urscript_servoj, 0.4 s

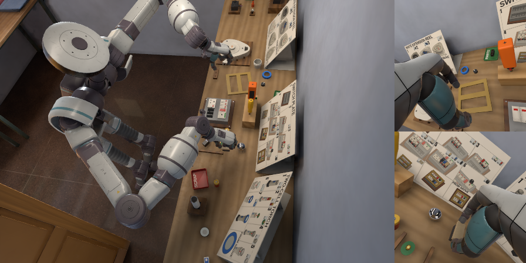R joints 108 45 -86 117 47 -79 75, 719 -91 133, 1 0 -100, 100 1 1, 23, tips 21 27 153, 22 86 154, 9 56 79. L joints 149 70 -116 128 63 -86 90, 636 348 255, 0 0 -100, -85 -53 0, 41, tips 21 -16 153, 21 -101 154, 9 -54 92. Torso joints 431. Base. Camera 845 -699 1335, -21 48 -85, 97 19 -13
servoj([1.8919, 0.7835, -1.5027, 2.0489, 0.8200, -1.3825, 1.3067]) # right
rq_move(205) # right
set_thumb([0.021, 0.027, 0.153]) # right
set_index([0.022, 0.086, 0.154]) # right
set_middle([0.009, 0.056, 0.079]) # right
servoj([2.5987, 1.2174, -2.0255, 2.2415, 1.0971, -1.4983, 1.5790]) # left
rq_move(167) # left
set_thumb([0.021, -0.016, 0.153]) # left
set_index([0.021, -0.101, 0.154]) # left
set_middle([0.009, -0.054, 0.092]) # left
set_torso([0.431])
set_base([0.000, 0.000, 0.0000])

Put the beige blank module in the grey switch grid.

servoj([1.8847, 0.5881, -1.5201, 2.1180, 0.7770, -1.5670, 1.5139]) # right
rq_move(237) # right
set_thumb([0.023, 0.050, 0.147]) # right
set_index([0.026, 0.064, 0.148]) # right
servoj([2.5968, 1.2183, -2.0267, 2.2418, 1.0954, -1.4960, 1.5796]) # left
rq_move(166) # left
set_middle([0.009, -0.055, 0.092]) # left
set_base([0.000, 0.000, 0.0001])
